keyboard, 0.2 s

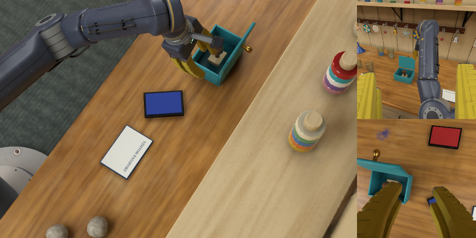R 57 1254 640, 39 92 -2, -46 18 -87, 48. L -335 1030 784, 94 19 -27, -25 -13 -96, 110. Camera 1460, 0 93 36, 100 0 0

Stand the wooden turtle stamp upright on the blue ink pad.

R> d2 f20 w42 k6 q3 l3 x1
